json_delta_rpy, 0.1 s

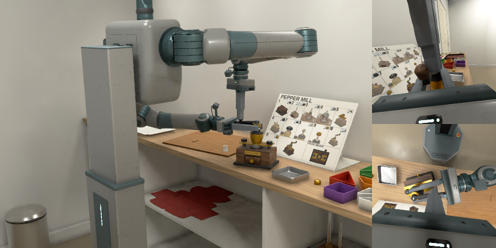R 488 -52 209, -3 -1 -100, 1 100 -1, 0. L 523 -122 166, 39 -92 0, -92 -39 1, 35. Base. Camera -841 -1401 607, 59 78 -22, 79 -61 -3

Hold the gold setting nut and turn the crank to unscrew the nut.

{"right": {"position": {"x": 13.1, "y": -1.4, "z": 0.0}}, "left": {"position": {"x": 0.0, "y": 0.3, "z": 0.1}, "grip": 0.16}}
